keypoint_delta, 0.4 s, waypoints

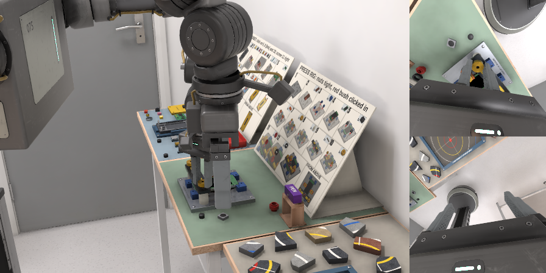R 8 357 693, 0 100 0, -2 0 -100, 110. L -36 625 1206, -3 100 -2, -79 -1 61, 24. Base. Camera 699, -2 39 92, 100 5 0

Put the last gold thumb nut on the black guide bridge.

R500501500 L501500500531502491470500506 B500500499
